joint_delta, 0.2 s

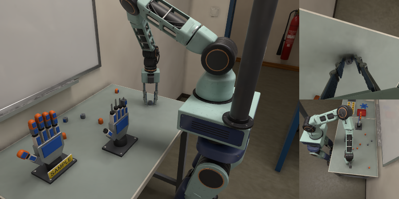R joints -6 59 -43 113 68 39 -24, 411 -216 26, -1 0 -100, -85 -52 1, 38. Torso joints 434. Base. Camera -124 759 644, 42 -77 -48, -87 -49 1

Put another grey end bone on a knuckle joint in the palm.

R500500500500500500500462 B500500500
